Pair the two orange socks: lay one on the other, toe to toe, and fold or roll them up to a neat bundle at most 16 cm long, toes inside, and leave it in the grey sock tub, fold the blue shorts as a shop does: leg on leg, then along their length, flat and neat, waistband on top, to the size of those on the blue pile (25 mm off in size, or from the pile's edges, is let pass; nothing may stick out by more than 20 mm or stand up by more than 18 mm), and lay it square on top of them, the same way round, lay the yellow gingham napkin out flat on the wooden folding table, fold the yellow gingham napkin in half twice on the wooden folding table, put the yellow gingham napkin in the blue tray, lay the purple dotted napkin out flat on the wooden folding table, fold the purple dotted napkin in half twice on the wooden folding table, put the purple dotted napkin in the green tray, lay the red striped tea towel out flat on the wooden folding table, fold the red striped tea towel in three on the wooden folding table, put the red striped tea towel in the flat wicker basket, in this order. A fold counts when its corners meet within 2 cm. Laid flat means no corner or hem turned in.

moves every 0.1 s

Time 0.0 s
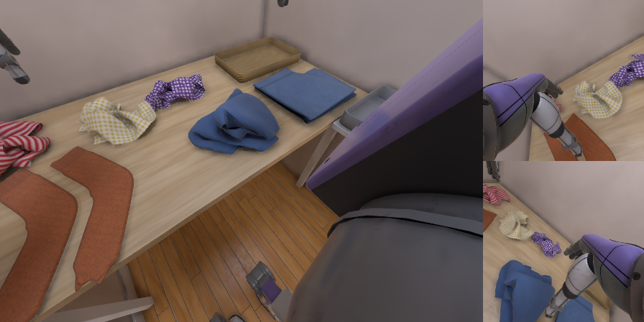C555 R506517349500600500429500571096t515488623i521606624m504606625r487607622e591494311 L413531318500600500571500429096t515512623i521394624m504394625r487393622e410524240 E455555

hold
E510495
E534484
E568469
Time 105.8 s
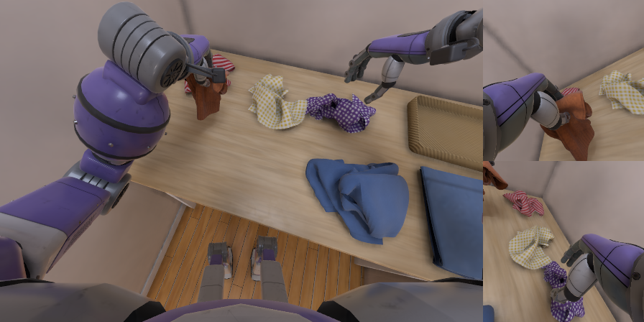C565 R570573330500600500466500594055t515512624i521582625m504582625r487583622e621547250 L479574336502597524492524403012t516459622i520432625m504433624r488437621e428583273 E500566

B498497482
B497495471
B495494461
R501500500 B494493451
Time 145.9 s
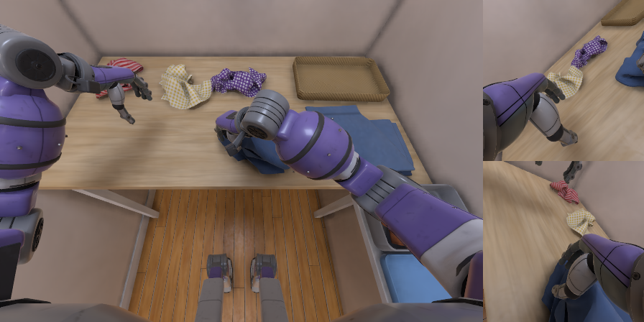C563 R492609321500600500435500576042t515518624i524576625m506575625r490540566e573584273 L432584333501600500477500403070t515496624i521411626m504410625r487410621e400576253 E500563

R500518500 L495500500
R501516500 L496500500
R500512500 L497500500
R500508500
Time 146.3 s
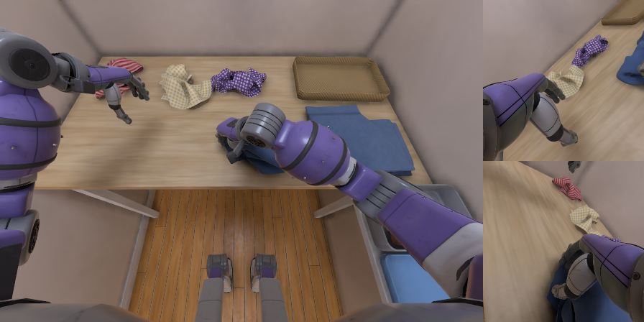C563 R492616321500600500435500576042t515518624i524576625m506575625r490540566e574585272 L430584333501600500477500403070t515496624i521411626m504410625r487410621e399576252 E500563

hold
hold
R500500500
R500501500
R501503500
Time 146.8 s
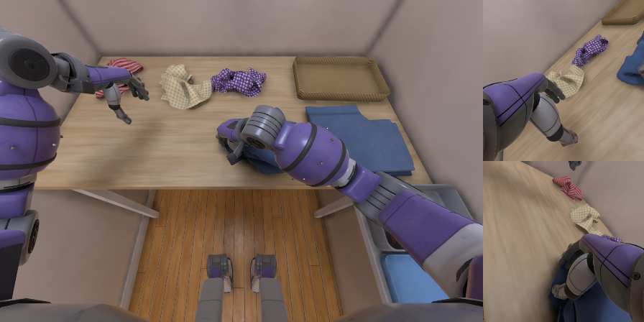C563 R492617321500600500435500576042t515518624i524576625m506575625r490540566e574585271 L430584333500600500477500403070t515496624i521411626m504410625r487410621e399576252 E500563

R501505501501500501500
R501507501
R502507501501500501500
R502507501501500501500
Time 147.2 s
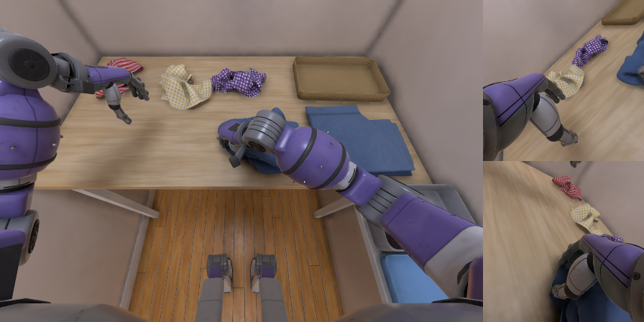C563 R492620321499600502435498576042t515518624i524576625m506575625r490540566e575586270 L430584333501600500477500403070t515496624i521411626m504410625r487410621e399576252 E500563

R502506500501500501500
R501504500
R501503500m500501500
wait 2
Rr499501501 L500500500
Rt500506500i500495500m500495500
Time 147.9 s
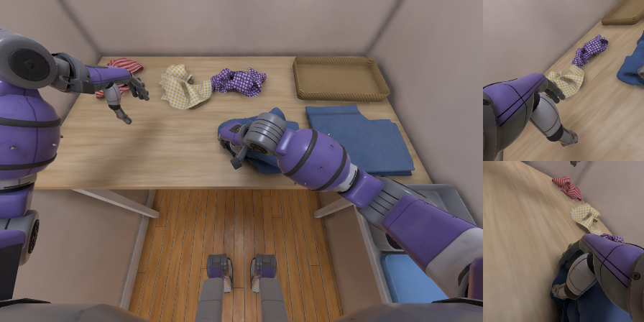C563 R493621321498600503435497576042t515518624i524575625m506575625r490540566e576586269 L430584333501600500477500403070t515496624i521411626m504410625r487410621e399576252 E500563

Rt500511500i500489500m500489500
Rt500512500i500488500m500488500
Rt500512500i500488500m500488500r501499500
Rt500510500i500495500m500495500
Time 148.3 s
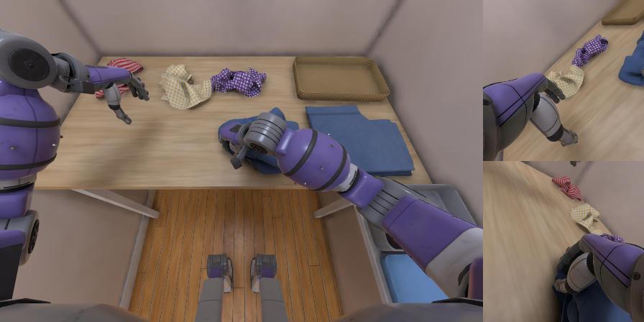C563 R493621322498600503435497576016t515530625i524561626m506562626r490540567e576586269 L430584333501600500477500403070t515496624i521411626m504410625r487410621e399576252 E500563

Rt500505500i500495500m500495500
Rt501502499i500498499m500498499
Rt502512496i499493498m500492497r500500498
Rt503521493i498490497m499489496r500500497
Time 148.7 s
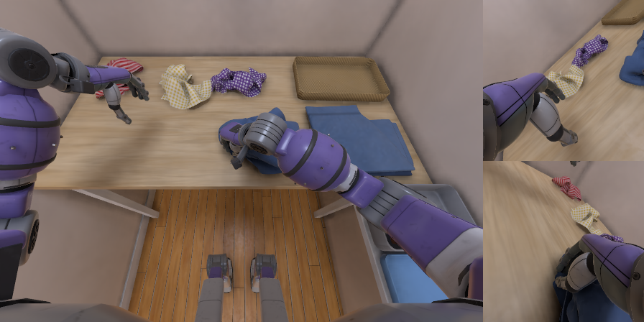C563 R493621321498600503435497576003t515538623i524556624m506557624r490540565e576586269 L430584333501600500477500403070t515496624i521411626m504410625r487410621e399576252 E500563

Rt502521492i498490497m499490496r500500497
Rt501513495r500500497
Rt500509496i499494498m500495498r500500497
Rt500507498i499495499m500496499r500500497
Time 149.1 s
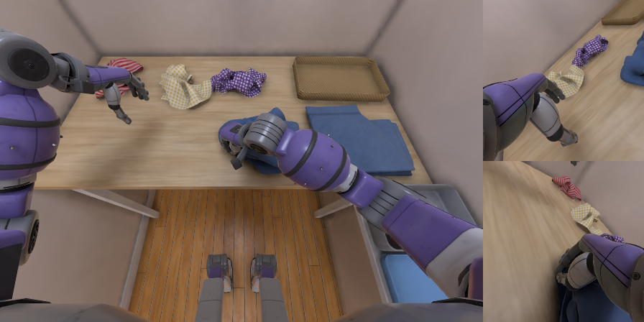C563 R493621321498600503435497576000t516542622i523555625m506555624r490540561e576586268 L430584333501600500477500403070t515496624i521411626m504410625r487410621e399576252 E500563

Rt500504499i499496499m500497499r500500497
Rt499502500i499498500m500498500r500500497
Rt499501500i500498499r500501498
Rt499500500
R500501500t500507497i499495498m500495498r499502500
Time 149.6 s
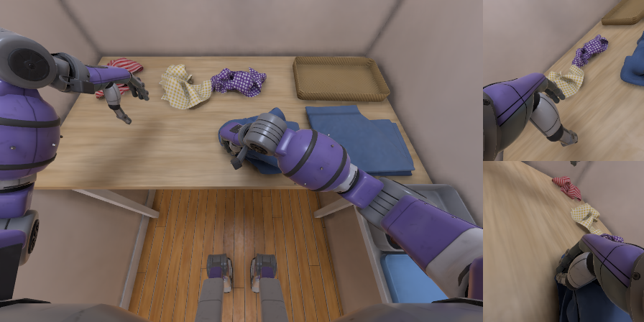C563 R493621322498600503435497576000t516541623i523554625m506554624r490541558e576586268 L430584333501600500477500403070t515496624i521411626m504410625r487410621e399576252 E500563

R500500500t501515494i498491497m500492496
Rt501517493i498490497m499491496r500501499
R500499500
Rt501518493m499491496r500501498
Rm500491496
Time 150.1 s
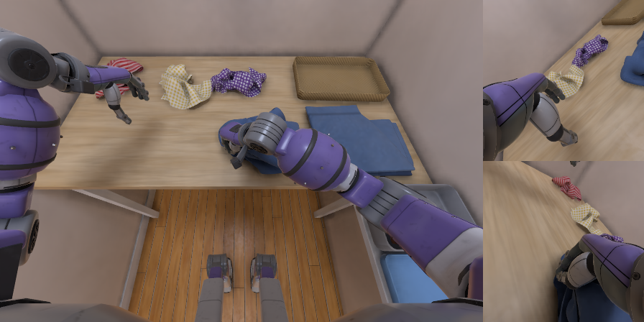C563 R493621321498600503435497576000t517544622i523550624m505554624r490543557e576586269 L430584333501600500477500403070t515496624i521411626m504410625r487410621e399576252 E500563

Ri498494497
Ri498493497m500490495
R500500500
R500498500t501516493
R499495500
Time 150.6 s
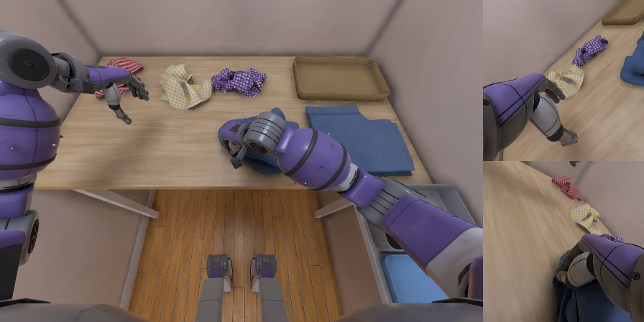C563 R493620321498600502435497576000t517545622i522550624m505554625r490543556e576586269 L430584333501600500477500403070t515496624i521411626m504410625r487410621e399576252 E500563

R498491500501500501500
R497488500
R497486500501500501500
R497486500501500501500
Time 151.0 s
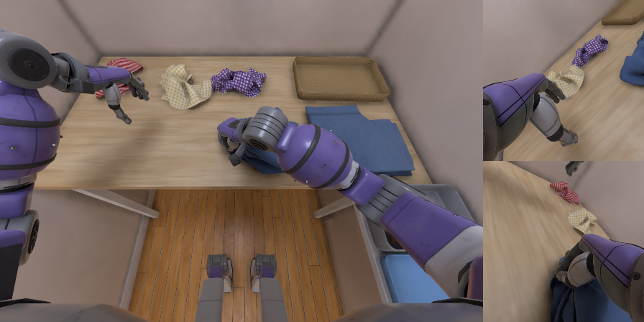C563 R491615321497600504435495576000t517545622i522550624m505554625r490543556e575585270 L430584333501600500477500403070t515496624i521411626m504410625r487410621e399576252 E500563

R497486500501500501500
R496485500501500501500
R495484501501501501500
R493481502502501501500
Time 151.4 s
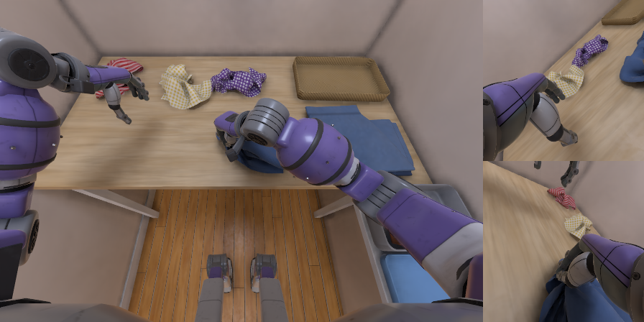C563 R490608322495600506436492576000t517545622i522550624m505554625r490543556e574585272 L430584333500600500477500403070t515496624i521411626m504410625r487410621e399576252 E500563

R492479502503501502500
R490476502504502503500
R489475502503502503500
R489474502503502503500
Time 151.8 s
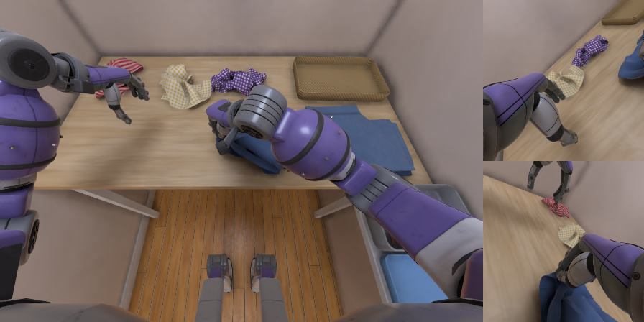C563 R485598323491599511438486577000t517545622i522550624m505554625r490543556e570584275 L430584333500600500477500403070t515496624i521411626m504410625r487410621e399576252 E500563

R489475502504502503500e489495511
R489476502504503502500e489495511
R491480502503502502500
R493484501502501502500
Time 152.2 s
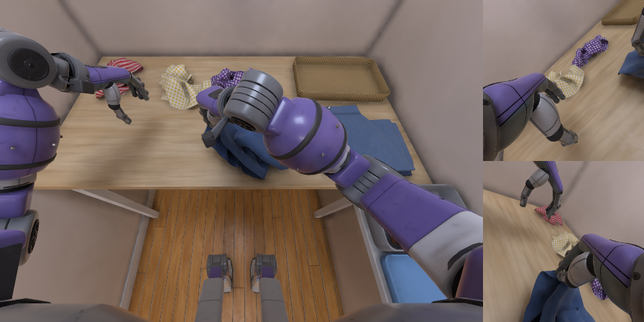C563 R481588324488598516441480578000t517545622i522550624m505554625r490543556e565582279 L430584333500600500477500403070t515496624i521411626m504410625r487410621e399576252 E500563

R496491501
hold
hold
R500500500
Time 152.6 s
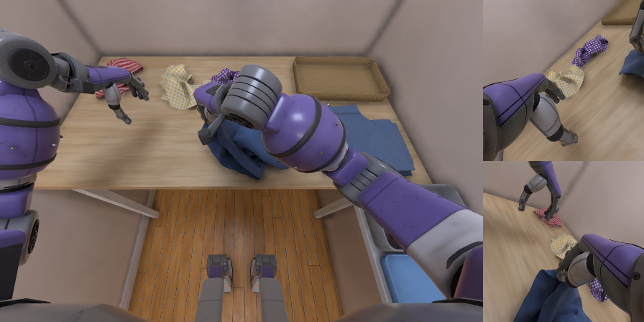C563 R480587324488598516441479578000t517545622i522550624m505554625r490543556e564582280 L430584333500600500477500403070t515496624i521411626m504410625r487410621e399576252 E500563

hold
hold
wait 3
R500493500501500501500
R499485501503500502500
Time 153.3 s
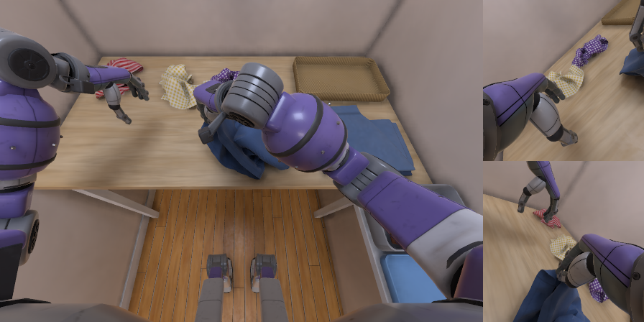C563 R480585324487598518442478578000t517545622i522550624m505554625r490543556e564581280 L430584333501600500477500403070t515496624i521411626m504410625r487410621e399576252 E500563

R499476502504499503500
R498470503505499504500
R498466504506499505500
R499467504506499504500
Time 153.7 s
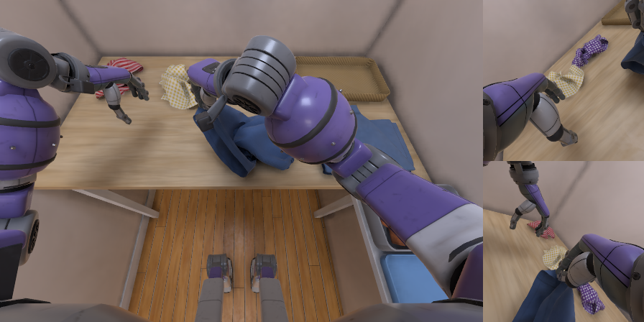C563 R479572326480595525442468575000t517545622i522550624m505554625r490543556e563579283 L430584333501600500477500403070t515496624i521411626m504410625r487410621e399576252 E500563

R499466504506498504500
R498466503506498504500
R498465503506499505500
R499466503506499505500e498487512
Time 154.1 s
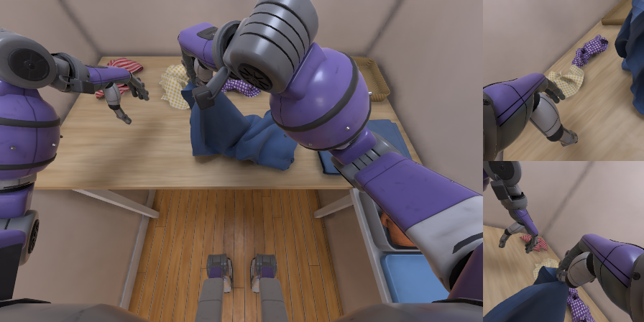C563 R478557327474591532443458571000t517545622i522550624m505554625r490543556e561574288 L430584333501600500477500403070t515496624i521411626m504410625r487410621e399576252 E500563

R499466504505499505500e499486512
R499466504505498504500
R500467504506499504500
R500467503506499505500e503482511
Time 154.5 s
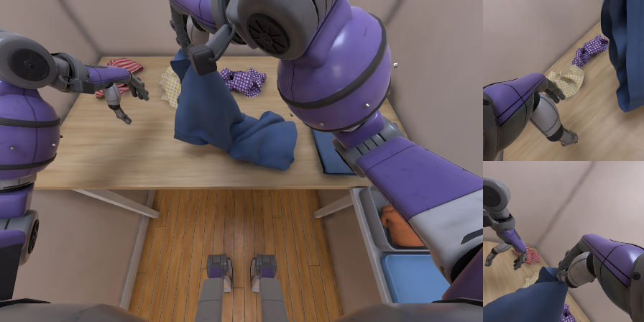C563 R478543329467586539445449566000t517545622i522550624m505554625r490543556e560568293 L430584333500600500477500403070t515496624i521411626m504410625r487410621e399576252 E500563

R501467503505499505500e508477513
R501466504505499505500e505479512
R501467504506499505500
R500466504506498505500
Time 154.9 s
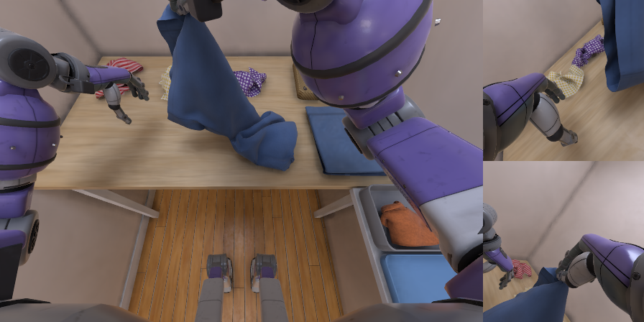C563 R478528331460580545448440560000t517545622i522550624m505554625r490543556e562560298 L430584333501600500477500403070t515496624i521411626m504410625r487410621e399576252 E500563

R501467504505498505500
R501467504505499505500
R500467504506499505500m500490495e500482508
R500466504506499505500e508475508
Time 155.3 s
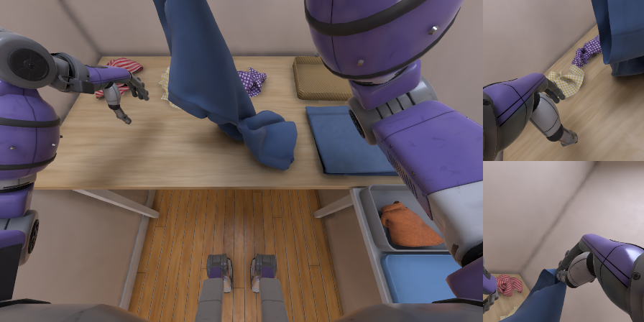C563 R478513333454573550451432554000t518545622i523550624m505553625r490543556e561553301 L430584333501600500477500403070t515496624i521411626m504410625r487410621e399576252 E500563

R501467504505499505500e507477507
R501467504505499505500e501481505
R501467504506499505500
R500467503506499505500
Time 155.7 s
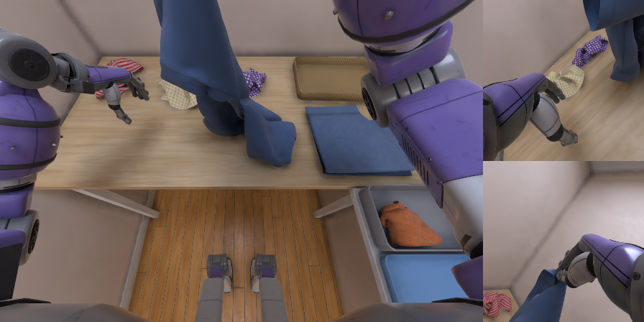C563 R478499335448565555455424548000t518545622i523550624m506553625r490543556e562545303 L430584333500600500477500403070t515496624i521411626m504410625r487410621e399576252 E500563

R500474503504499504500
R500482502503499502500
R501489501
R501496500501500501500
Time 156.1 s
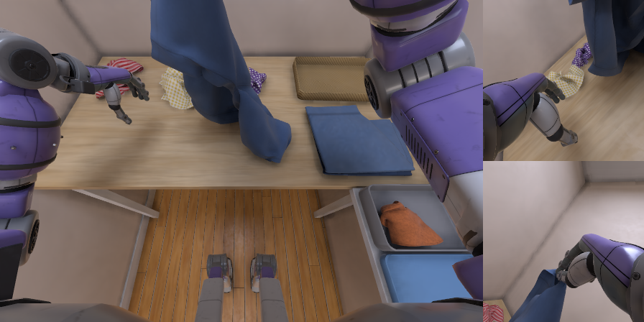C563 R478492336446562557457422545000t518545622i523550624m506553625r490543556e561541305 L430585333500600500477500403070t515496624i521411626m504410625r487410621e399576252 E500563

R500500500
hold
hold
hold
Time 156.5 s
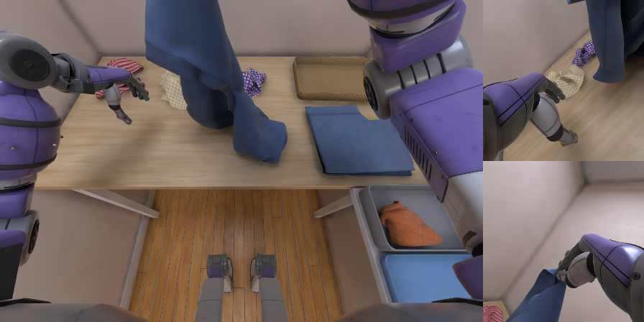C563 R478492336445561557458421545000t518545622i523550624m506553625r490543556e561541305 L430584333501600500477500403070t515496624i521411626m504410625r487410621e399576252 E500563

hold
E501497
E505479
E511449
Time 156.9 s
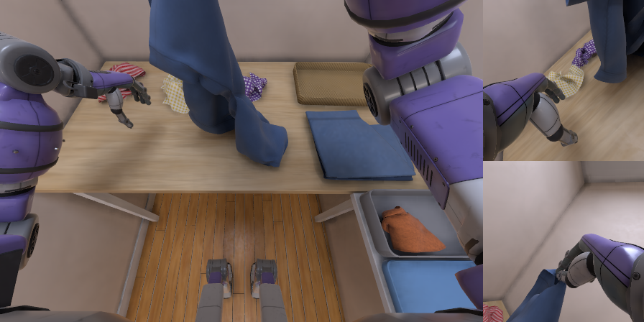C560 R479493335446561558458421545000t518545622i523550624m506553625r490543556e561542303 L431585333501600500476500403070t515496624i521411626m504410625r487410621e399577252 E501561

E517420
E519406
E517414
E512442
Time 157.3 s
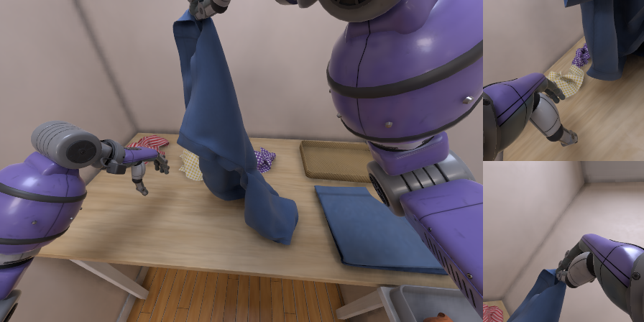C539 R486500332450561561462421548000t518545622i523550624m506553625r490543556e567549293 L439592332500600500469500405070t515496624i521411626m504410625r487410621e401584254 E505539

hold
hold
hold
hold
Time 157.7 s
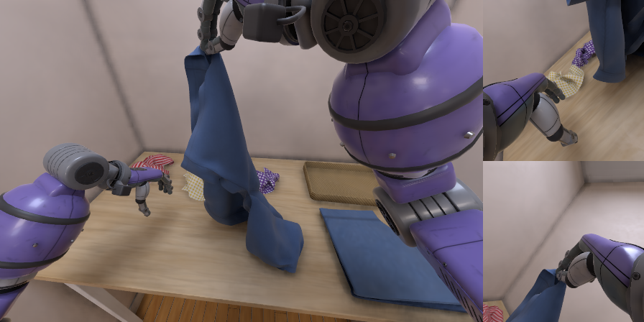C535 R488502331451562562462421549000t518545622i523550624m506553625r490543556e568551292 L441594333500600500467500405070t515496624i521411626m504410625r487410621e402586255 E506536

hold
hold
hold
hold
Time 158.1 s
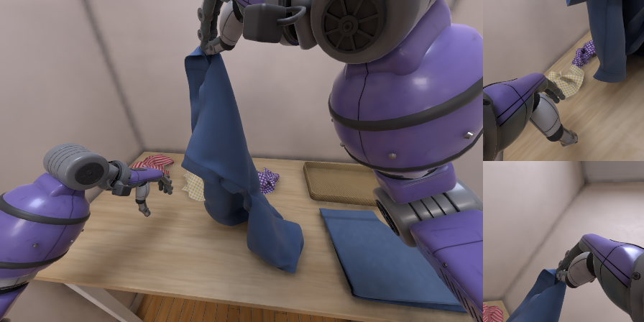C535 R488502331451561562462421549000t518545622i523550624m506553625r490543556e568551292 L441594333500600500467500405070t515496624i521411626m504410625r487410621e402586255 E506535

hold
hold
hold
hold
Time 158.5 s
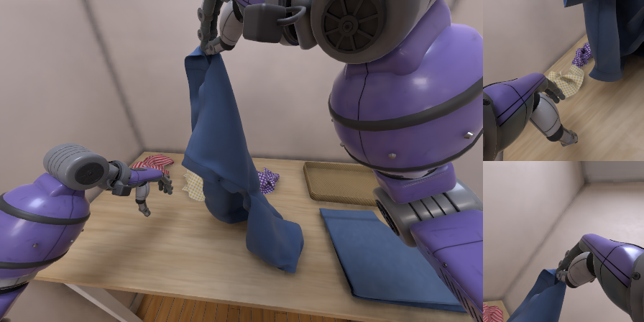C535 R488502331451561562462421549000t518545622i523550624m506553625r490543556e568551292 L441594333500600500467500405070t515496624i521411626m504410625r487410621e402586255 E506535

hold
hold
hold
hold
hold
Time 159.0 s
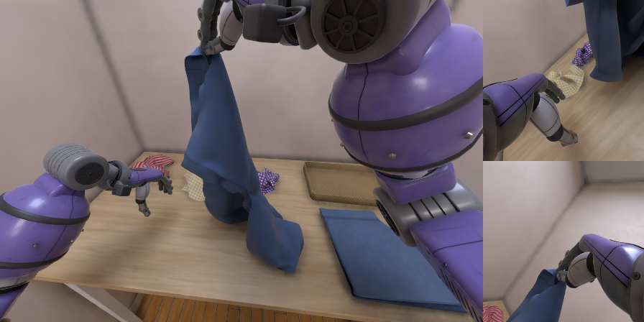C535 R488502331451561562462421549000t518545622i523550624m506553625r490543556e568551292 L441594333500600500467500405070t515496624i521411626m504410625r487410621e402586255 E506535

hold
hold
hold
hold
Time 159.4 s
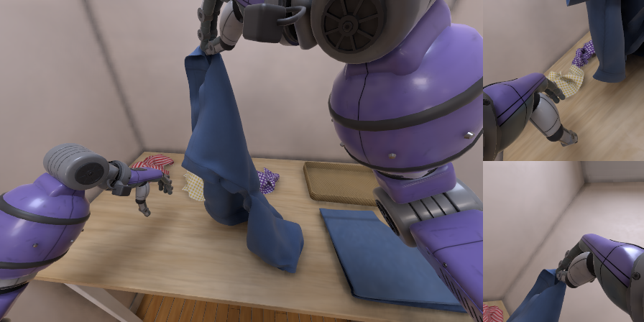C535 R488502331451561562462421549000t518545622i523550624m506553625r490543556e568551292 L441594333500600500467500405070t515496624i521411626m504410625r487410621e402586255 E506535

hold
hold
hold
hold
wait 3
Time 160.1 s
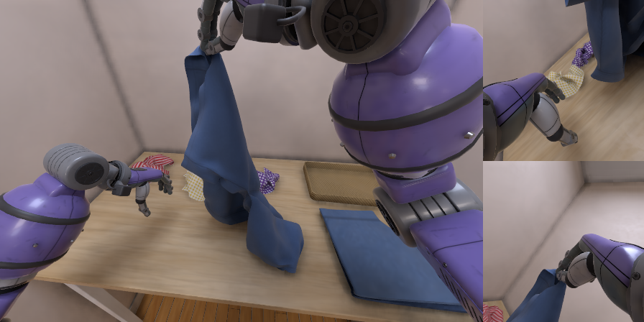C535 R488502331451561562462421549000t518545622i523550624m506553625r490543556e568551292 L441594333500600500467500405070t515496624i521411626m504410625r487410621e402586255 E506535

hold
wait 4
B500501500
B500505500
B501511501
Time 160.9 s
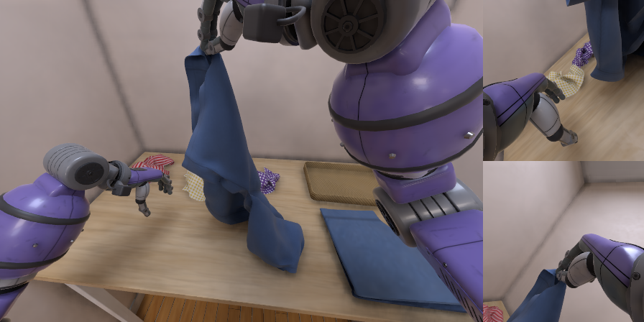C535 R488502331451561562462421549000t518545622i523550624m506553625r490543556e568551292 L440594333500600500467500405070t515496624i521411626m504410625r487410621e402586255 E506535

B502518501
L498501500500500500500 B502524502
B502528502
B503532502
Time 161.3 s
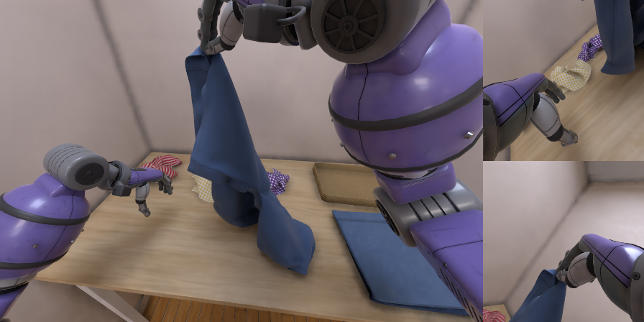C535 R488502331451561562462421549000t518545622i523550624m506553625r490543556e569551291 L441594333500600500467500405070t515496624i521411626m504410625r487410621e403586255 E506535

L499500500 B503534502
B503535503
B503535503
B503533502
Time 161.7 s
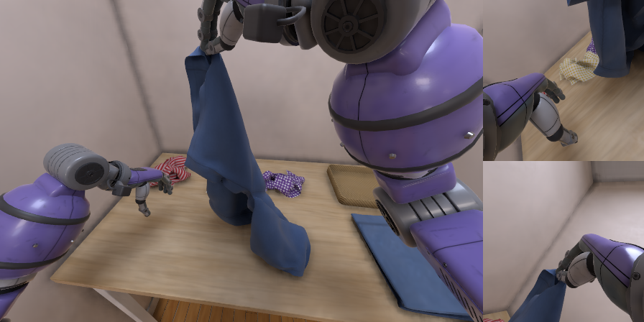C535 R488502331451562562462421549000t518545622i523550624m506553625r490543556e570551291 L441594333500600500467500406070t515496624i521411626m504410625r487410621e404586255 E506535

B502529502
B502525502
B502519502
B501514501
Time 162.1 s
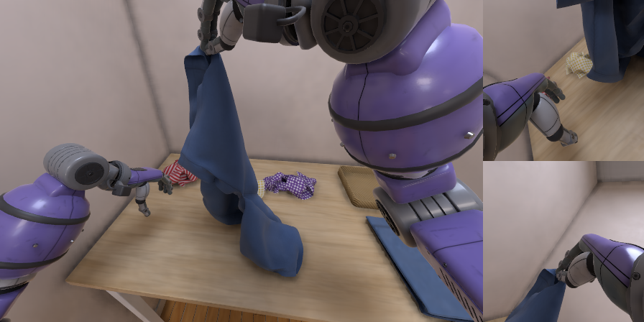C535 R488502331452562562462421549000t518545622i523550624m506553625r490543556e569551291 L441594333500600500467500406070t515496624i521411626m504410625r487410621e403586255 E506535

B500508500
hold
hold
hold
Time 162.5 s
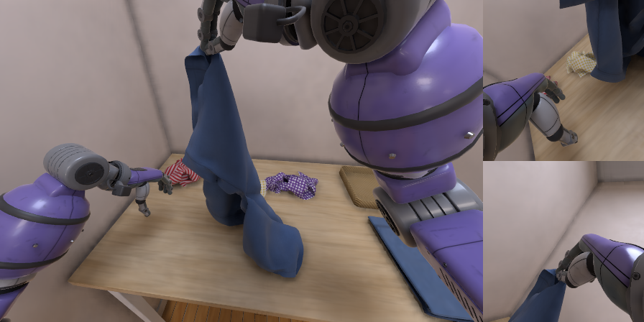C535 R488502331451561562462421549000t518545622i523550624m506553625r490543556e567551292 L441594333500600500467500406070t515496624i521411626m504410625r487410621e401586255 E506535

hold
hold
hold
hold
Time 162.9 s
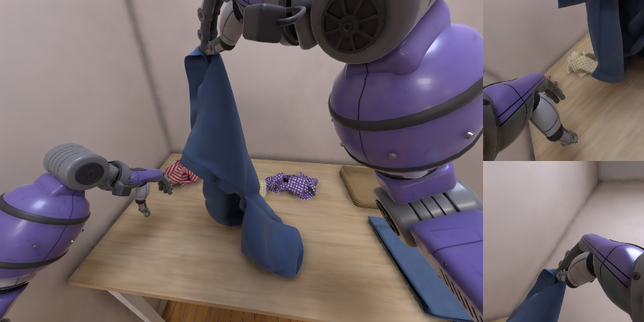C535 R488502331451561562462421549000t518545622i523550624m506553625r490543556e568551292 L441594333500600500467500406070t515496624i521411626m504410625r487410621e402586255 E506535

hold
hold
hold
hold
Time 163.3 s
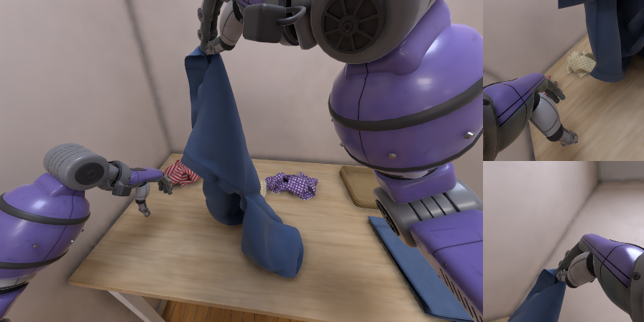C535 R488502331451562562462421549000t518545622i523550624m506553625r490543556e568551292 L441594333500600500467500405070t515496624i521411626m504410625r487410621e402586255 E506535

hold
R501505499499500499500
R502511497
R503518496497501498500
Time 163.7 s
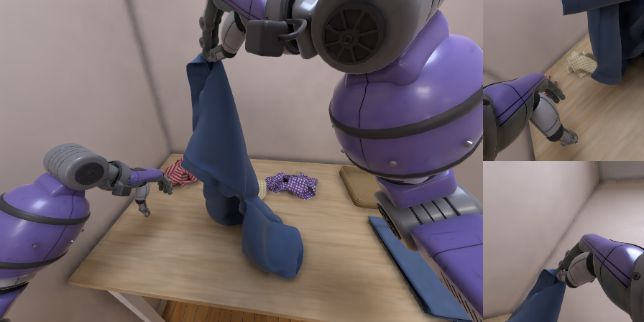C535 R489505331452563561462422550000t518545622i523550624m506553625r490543556e568552291 L441594333500600500467500405070t515496624i521411626m504410625r487410621e402585255 E506535

R503523495496501497500
R504525495496501497500
R505525496496501497500
R506525496496500497500
